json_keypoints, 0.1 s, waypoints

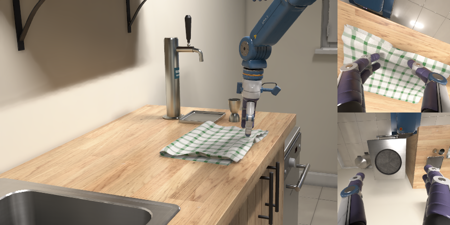R 531 -231 1335, 0 0 -100, 0 100 0, 126, tips 0 -75 146, 12 74 147, -12 74 147. L 423 387 963, 9 0 -100, -27 96 -3, 60, tips 0 39 145, 12 -38 146, -12 -38 147. Camera 76 1709 1340, 40 -88 -23, -91 -41 -4
{"right": {"points": [531.7, -231.3, 1454.9, 531.6, -304.5, 1334.9, 531.2, -158.4, 1334.8], "thumb": [0.0, -74.9, 145.6], "index": [11.5, 73.6, 146.7], "middle": [-11.5, 73.6, 146.7]}, "left": {"points": [412.8, 387.7, 1082.2, 412.4, 425.5, 961.6, 434.2, 349.0, 963.8], "thumb": [0.0, 38.9, 145.4], "index": [11.5, -37.8, 146.5], "middle": [-11.5, -37.6, 146.6]}}

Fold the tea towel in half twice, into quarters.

{"right": {"points": [533.6, -234.1, 1454.3, 533.6, -307.1, 1334.3, 533.3, -161.0, 1334.3]}, "left": {"points": [426.2, 461.2, 1082.3, 417.5, 500.3, 962.3, 422.4, 420.6, 962.5], "thumb": [0.0, 39.0, 145.4], "index": [11.5, -38.0, 146.1], "middle": [-11.5, -38.1, 146.2]}}
